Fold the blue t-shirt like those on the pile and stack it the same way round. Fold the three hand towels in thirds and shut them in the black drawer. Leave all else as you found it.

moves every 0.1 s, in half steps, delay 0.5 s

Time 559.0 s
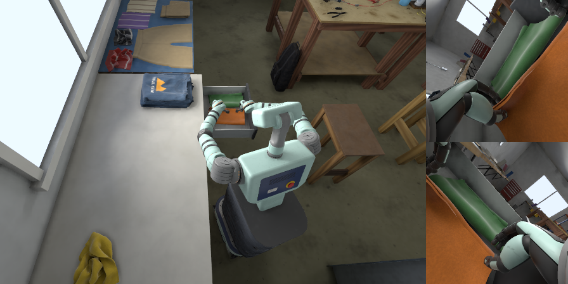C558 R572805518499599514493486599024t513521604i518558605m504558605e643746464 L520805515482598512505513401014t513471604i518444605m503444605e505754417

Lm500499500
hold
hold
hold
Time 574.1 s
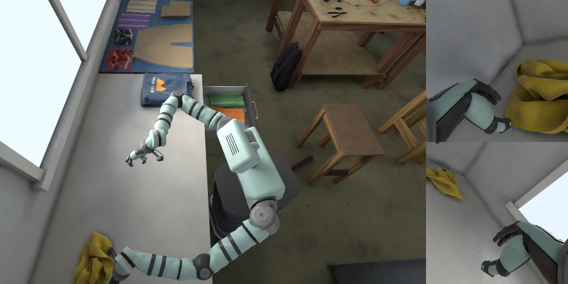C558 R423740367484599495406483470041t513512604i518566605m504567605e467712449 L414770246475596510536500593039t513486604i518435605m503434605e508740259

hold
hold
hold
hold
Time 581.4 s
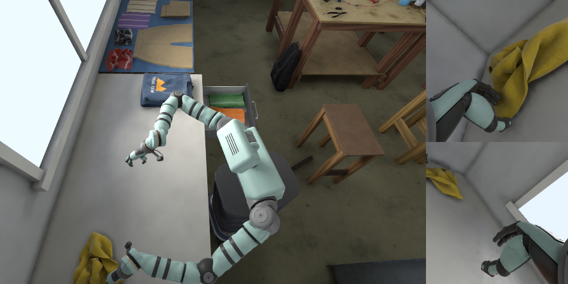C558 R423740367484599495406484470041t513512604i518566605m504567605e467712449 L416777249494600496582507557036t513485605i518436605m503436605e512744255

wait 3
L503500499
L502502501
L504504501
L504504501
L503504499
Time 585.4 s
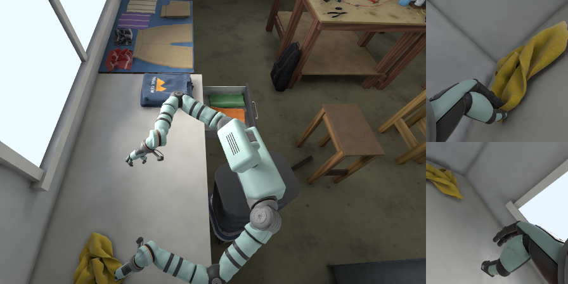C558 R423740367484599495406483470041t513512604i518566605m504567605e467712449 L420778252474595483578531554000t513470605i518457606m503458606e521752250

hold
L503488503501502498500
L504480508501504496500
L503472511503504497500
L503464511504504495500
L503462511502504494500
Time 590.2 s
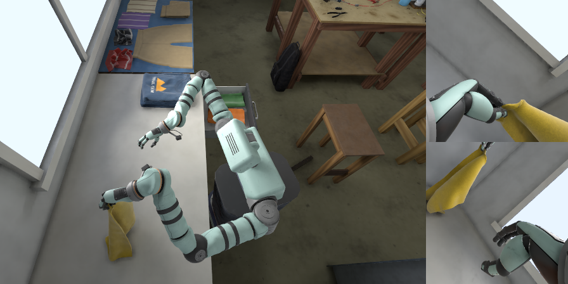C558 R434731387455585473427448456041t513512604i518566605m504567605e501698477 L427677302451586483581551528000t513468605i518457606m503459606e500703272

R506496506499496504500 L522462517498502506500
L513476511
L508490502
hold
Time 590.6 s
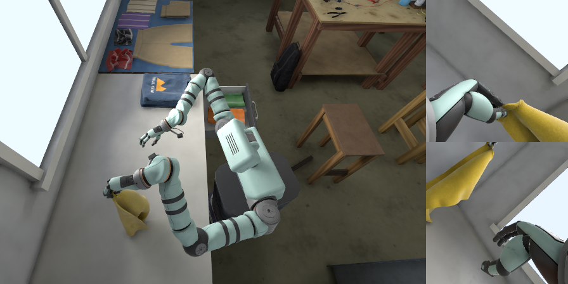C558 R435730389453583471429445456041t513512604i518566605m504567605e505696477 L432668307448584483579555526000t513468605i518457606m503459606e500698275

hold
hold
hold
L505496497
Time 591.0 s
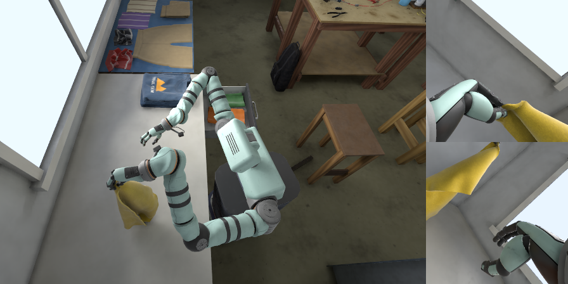C558 R435730390452582469431443455041t513512604i518566605m504567605e508694478 L435662311445582483578557525000t513468605i518457606m503459606e500694279

R503494499
L505498497
hold
hold
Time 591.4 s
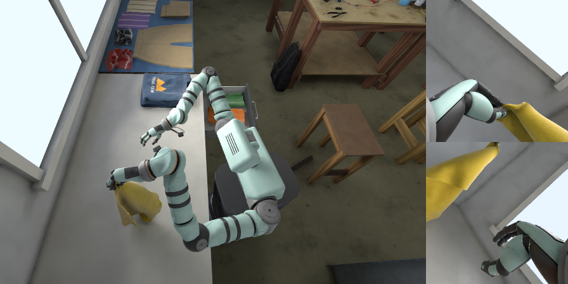C558 R435730390452582469431443455041t513512604i518566605m504567605e508694478 L435662310445582483578557525000t513468605i518457606m503459606e500694279

hold
B499500499
R503498499 B492497494
B479492485
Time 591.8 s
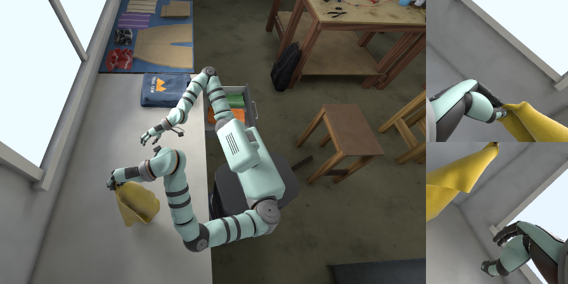C558 R435730390452582469431443455041t513512604i518566605m504567605e508694478 L435662310445582483578557525000t513468605i518457606m503459606e500694278

R511494505497500501500 B466488476
R516490511 L519486514499500502500 B456484468
B449482463
B445481460
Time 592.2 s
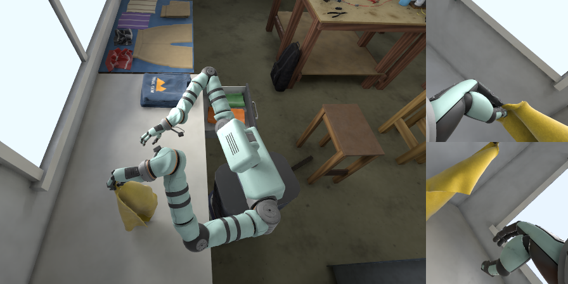C558 R435730391452582470431443455041t513512604i518566605m504567605e510694479 L435663311446582483578557525000t513468605i518457606m503459606e501694280

B446481460
B450483464
B458486469
B469489477
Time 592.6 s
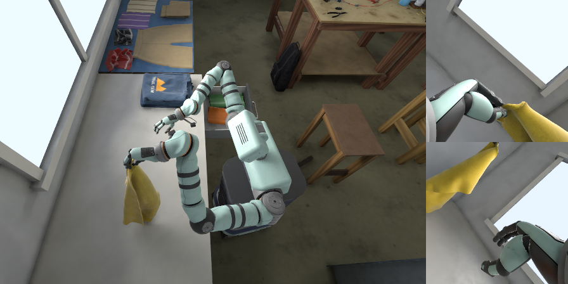C558 R452729412449582473428443461041t513512604i518566605m504567605e529693491 L446661333444582488580557518000t514468605i518457606m503460606e506693293

B482493487
hold
hold
hold
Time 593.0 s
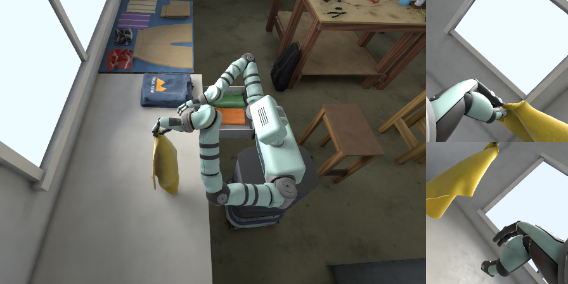C558 R481729443446582479424442470041t513512604i518566605m504567605e569694514 L465661365443582494581557508000t514468605i518457606m503460606e521694320

hold
hold
hold
hold
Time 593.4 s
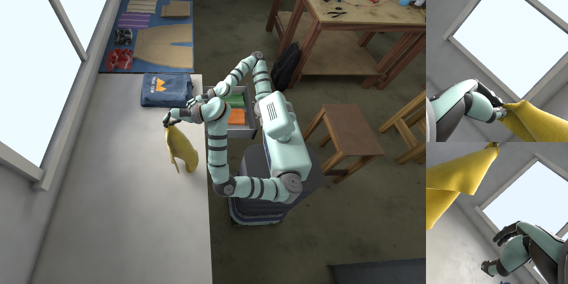C558 R486730448446582480423443472041t513512604i518566605m504567605e576695517 L468662371443582496582557507000t514468605i518457606m503460606e523694324

hold
hold
hold
hold
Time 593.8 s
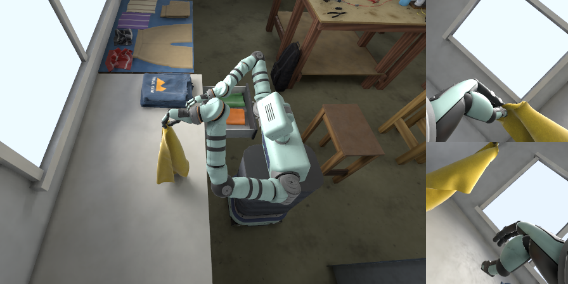C558 R486729448446582481423442472041t513512604i518566605m504567605e577694517 L468661371443582496582557506000t514468605i518457606m503460606e523694324

hold
hold
hold
hold
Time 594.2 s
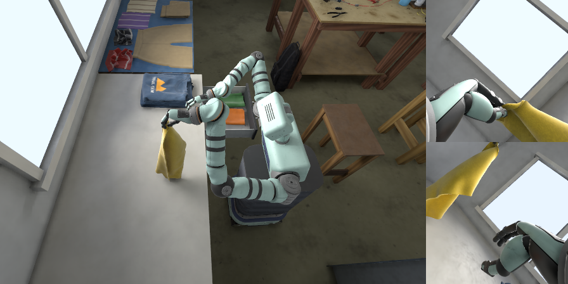C558 R485730448446582481423443472041t513512604i518566605m504567605e576694517 L467662370443582496582557507000t514468605i518457606m503460606e523694324

hold
hold
hold
hold
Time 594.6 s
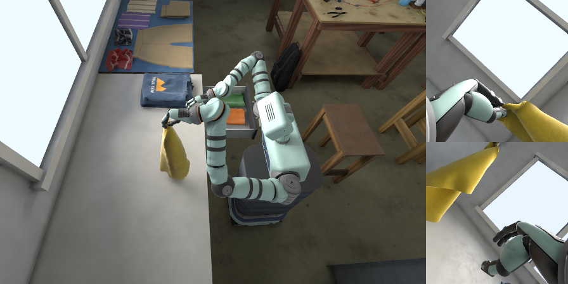C558 R486730448446582481423443472041t513512604i518566605m504567605e577694517 L468662370443582496582557507000t514468605i518457606m503460606e523694324

hold
hold
hold
hold
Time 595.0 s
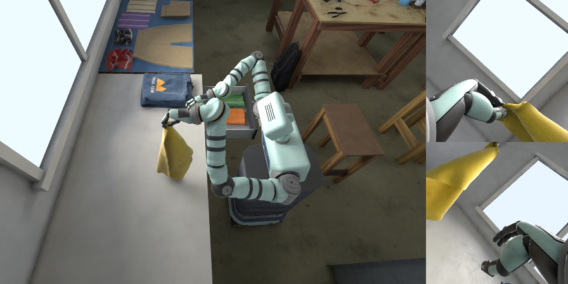C558 R486730448446582481423443472041t513512604i518566605m504567605e577694517 L468662370443582496582557507000t514468605i518457606m503460606e523694324

hold
hold
hold
hold
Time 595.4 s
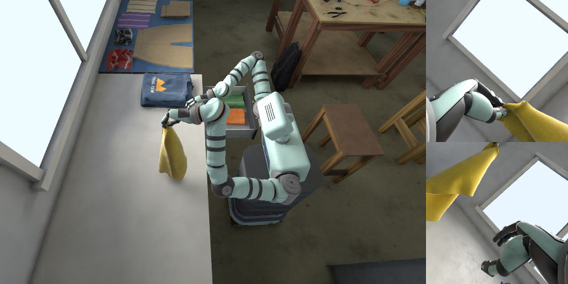C558 R486730448446582481423443472041t513512604i518566605m504567605e577694517 L468662370443582496582557507000t514468605i518457606m503460606e523694324

hold
hold
hold
hold
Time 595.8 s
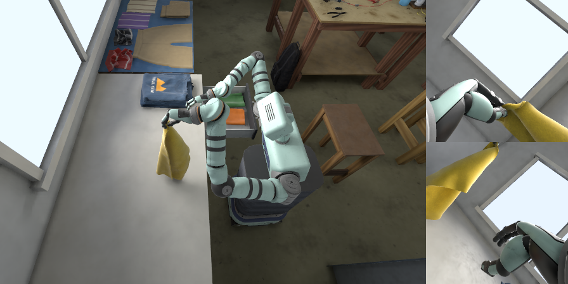C558 R486730448446582481423443472041t513512604i518566605m504567605e577694517 L468662370443582496582557507000t514468605i518457606m503460606e523694324

hold
hold
hold
hold
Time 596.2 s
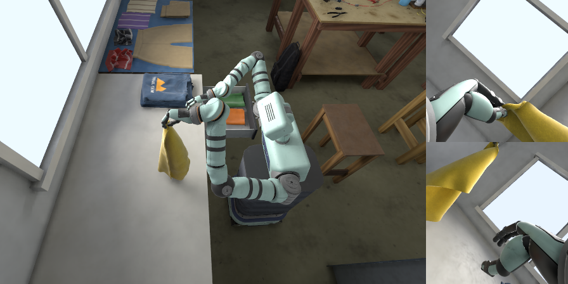C558 R486730448446582481423443472041t513512604i518566605m504567605e577694517 L468662370443582496582557507000t514468605i518457606m503460606e523694324

hold
hold
hold
hold
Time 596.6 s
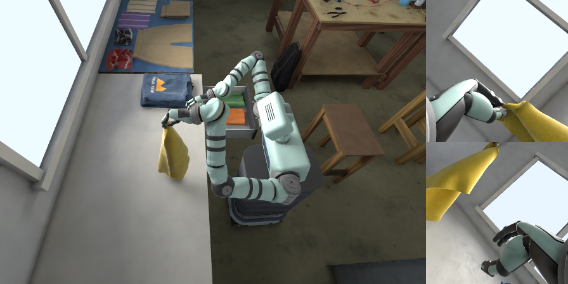C558 R486730448446582481423443472041t513512604i518566605m504567605e577694517 L468662370443582496582557507000t514468605i518457606m503460606e523694324

hold
hold
hold
hold
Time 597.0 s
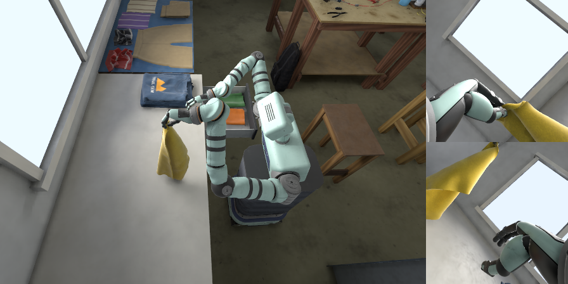C558 R486730448446582481423443472041t513512604i518566605m504567605e577694517 L468662370443582496582557507000t514468605i518457606m503460606e523694324

hold
hold
hold
hold
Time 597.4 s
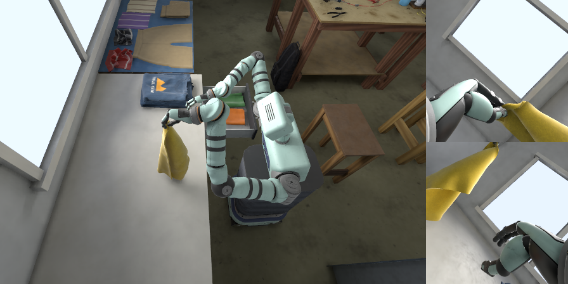C558 R486730448446582481423443472041t513512604i518566605m504567605e577694517 L468662370443582496582557507000t514468605i518457606m503460606e523694324

hold
hold
hold
hold
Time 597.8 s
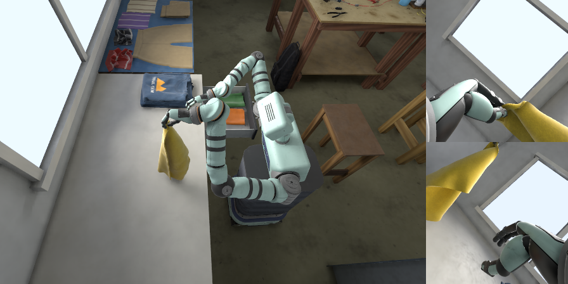C558 R486730448446582481423443472041t513512604i518566605m504567605e577694517 L468662370443582496582557507000t514468605i518457606m503460606e523694324

hold
hold
hold
hold
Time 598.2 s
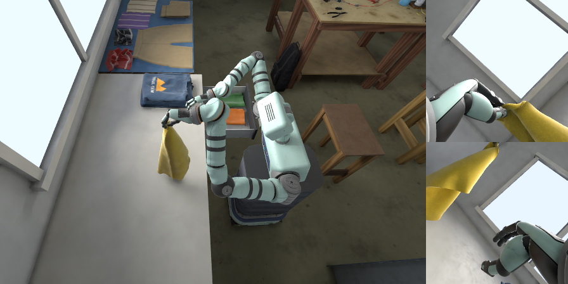C558 R486730448446582481423443472041t513512604i518566605m504567605e577694517 L468662370443582496582557507000t514468605i518457606m503460606e523694324

hold
hold
hold
hold
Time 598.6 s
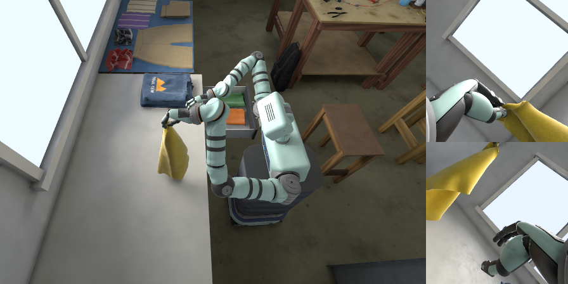C558 R486730448446582481423443472041t513512604i518566605m504567605e577694517 L468662370443582496582557507000t514468605i518457606m503460606e523694324

hold
hold
hold
hold
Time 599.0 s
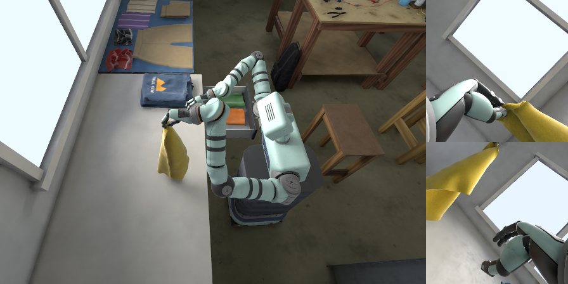C558 R486730448446582481423443472041t513512604i518566605m504567605e577694517 L468662370443582496582557507000t514468605i518457606m503460606e523694324

hold
hold
hold
hold
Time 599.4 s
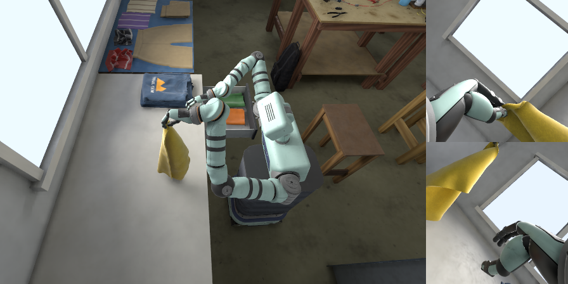C558 R486730448446582481423443472041t513512604i518566605m504567605e577694517 L468662370443582496582557507000t514468605i518457606m503460606e523694324

hold
hold
hold
hold
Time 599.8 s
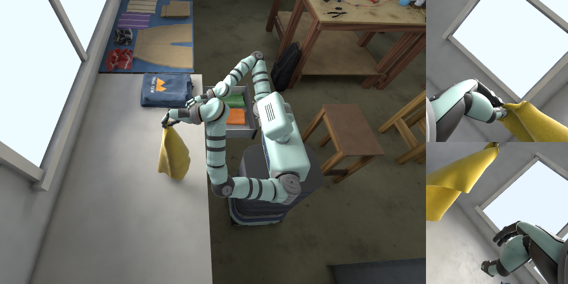C558 R486730448446582481423443472041t513512604i518566605m504567605e577694517 L468662370443582496582557507000t514468605i518457606m503460606e523694324

hold
hold
hold
hold
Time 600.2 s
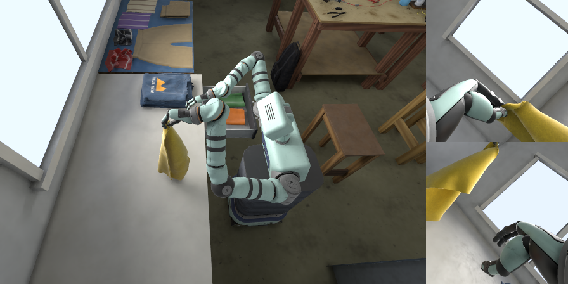C558 R486730448446582481423443472041t513512604i518566605m504567605e577694517 L468662370443582496582557507000t514468605i518457606m503460606e523694324

R501492492496500496500t500498500i500502500m500501500 L502496496500506500500
R497486484491498489500t500493500i500508500m500507500 L502494494500510502500
R496484480489498485500t500491500i500509500m500509500 L500494494502512502500
R496484478487498485500 L500494494502514502500
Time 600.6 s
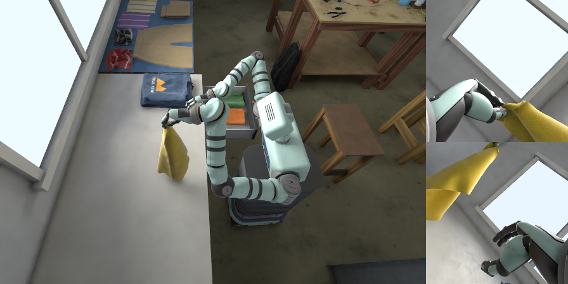C558 R486730448446582481423443472041t513512604i518566605m504567605e577694517 L468662370443582496582557507000t514468605i518457606m503460606e523694324

R494484479487498485500 L500494494502516502500
R494482479487498485500 L500494494502516502500
R494480479485498485500 L502494494502516500500
R494480477485498483500 L502494494502516500500
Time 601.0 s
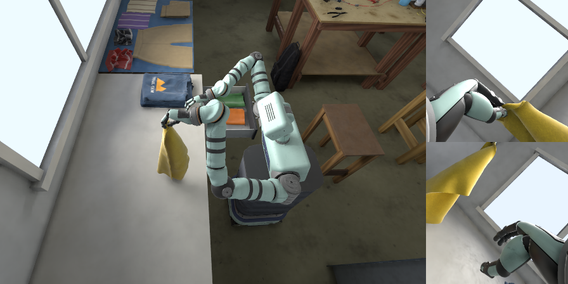C558 R485728446451584476420446474050t513508604i518571606m504571605e575695517 L467661370442582499582558503000t514468605i518457606m503460606e523694323

R494482477485498483500 L500492494502516502500
R494480475485498483500 L499494492502518502500
R492480473485498483500 L501494492502518502500
R492480473485498481500 L501492492500518502500
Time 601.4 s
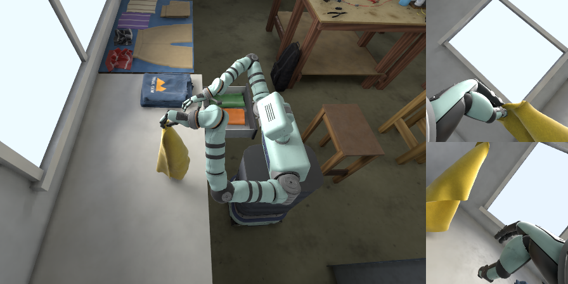C558 R483725441462586467414453478060t513503604i518575605m504576605e569698517 L467661369442581506581559494000t514468605i518457606m503460606e523696320

R492478473483498481500 L501492492502518504500
R494478473483498481500 L500492494502518504500
R492480473483498481500 L499492492502518502500
R492480473483498483500 L499494492502520502500
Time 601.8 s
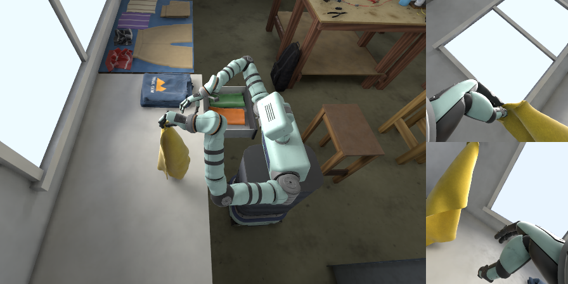C558 R482722436474586457409463481060t513503604i518575605m504576605e563702516 L466660369442580515579560484000t514468605i518457606m503460606e523698317

R492482473483498481500 L498494494502520502500
R492482473483498481500 L498492494502518502500
R492482473483498481500 L498492494502518502500
R494480473483498481500 L500494494500520502500
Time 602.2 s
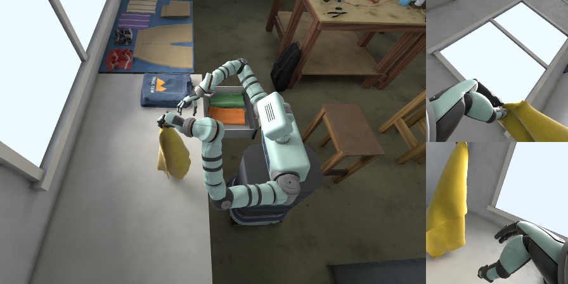C558 R480718430488583446404476484060t513503604i518575605m504576605e554704514 L465659368443579523574561474000t514468605i518457606m503460605e523700314

R494480473483498481500 L500494494500520502500
R492482471481498481500 L500492494502518502500
R492484471483498483500 L500492494502518502500
R492482473483498483500 L498494494502518502500
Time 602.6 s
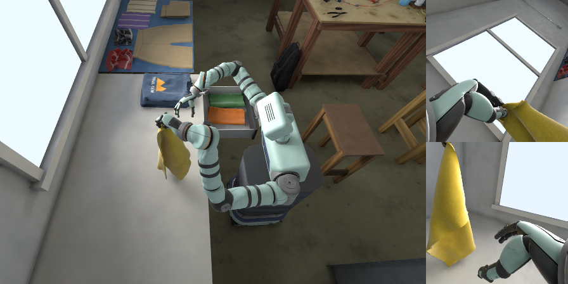C558 R478714424501577436402488484060t513503604i518575605m504576605e547707510 L464658367446578532569563464000t514468605i518457606m503460605e523702313

R492482475483498481500 L498494494502518502500
R492484475485498483500 L498494494502516502500
R494484475485498483500 L498492494502516502500
R496484476485498483500 L500492494502516502500
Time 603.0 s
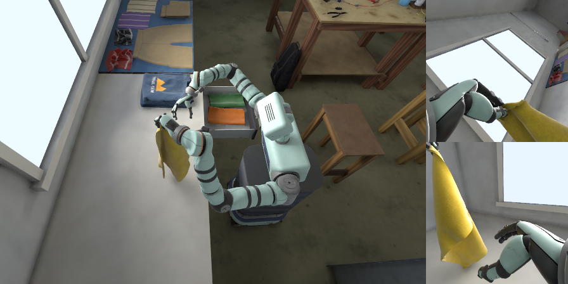C558 R476710417515565426402503483060t513503604i518575605m504576605e539708505 L463657366451577541561564453000t514468605i518457606m503461605e523703313

R496484478485498485500 L500494496502516502500
R496486478485498485500 L500496496500516502500
R496484478487498485500 L500494494500514502500
R496484480487498485500 L500494494502514502500
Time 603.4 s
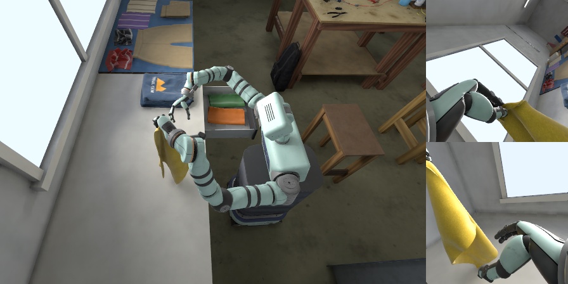C558 R474707412524555420403513480060t513503604i518575605m504576605e535709502 L462657365455576547555565447000t514468605i518457606m503461605e523703313

R498486480489500487500 L500494494502514502500
R497488482491500487500 L500494496500512502500
R499490490493500491500
hold
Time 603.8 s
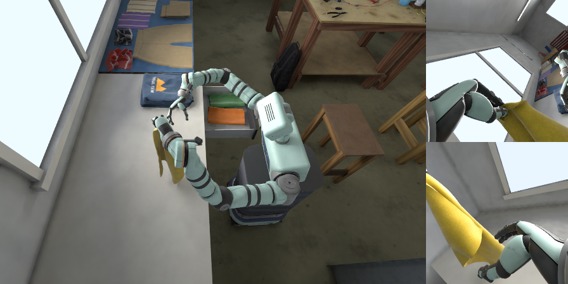C558 R473704407531542415406523476060t513503604i518575605m504576605e531711498 L462656365460575552547566441000t514468605i518457606m504461605e523702315

hold
hold
hold
hold
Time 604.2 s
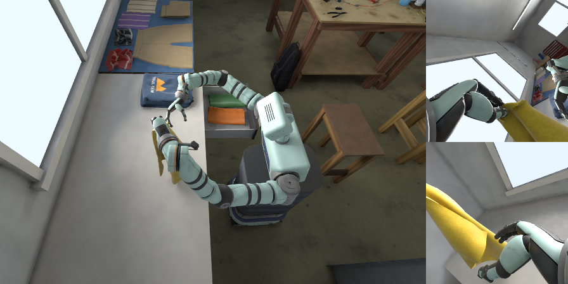C558 R472701403536532412409531474060t513503604i518575605m504576605e527712494 L461655364464574556541567438000t514468605i518457606m504461605e523699316

hold
hold
hold
hold
hold
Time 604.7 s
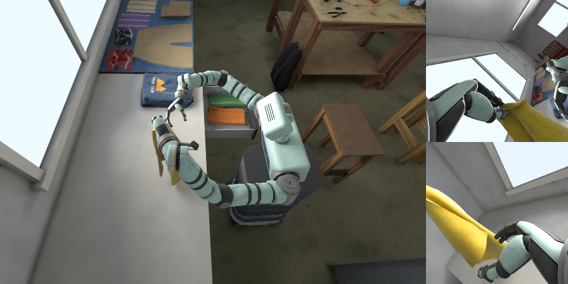C558 R472701403536531412409531474060t513503604i518575605m504576605e527712494 L461655364464574556541567438000t514468605i518457606m504461605e523699316

R504498498
hold
hold
hold
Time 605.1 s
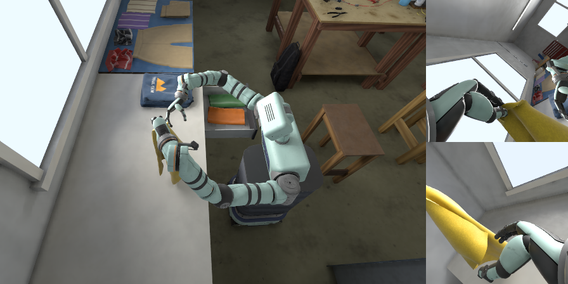C558 R472701403536531412409531474060t513503604i518575605m504576605e527712494 L461655364464574556541567438000t514468605i518457606m504461605e523699316

hold
hold
hold
hold
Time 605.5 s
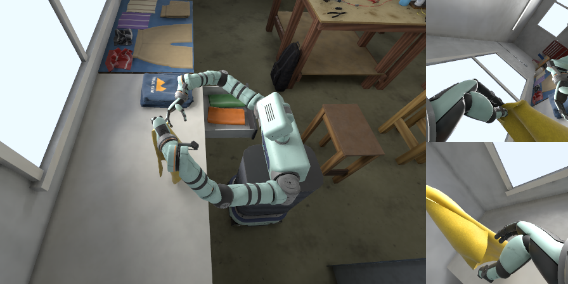C558 R472701403536531412409531474060t513503604i518575605m504576605e527712494 L461655364464574556541567438000t514468605i518457606m504461605e523699316

hold
hold
hold
hold
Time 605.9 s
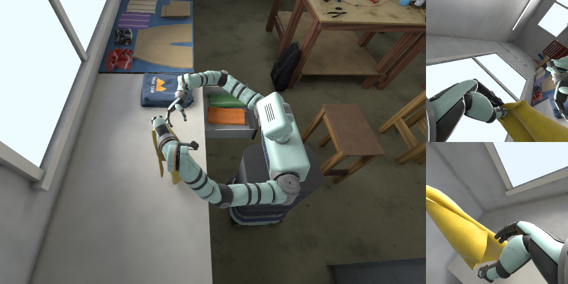C558 R472701403536531412409531474060t513503604i518575605m504576605e527712494 L461655364464574556541567438000t514468605i518457606m504461605e523699316

hold
hold
hold
hold
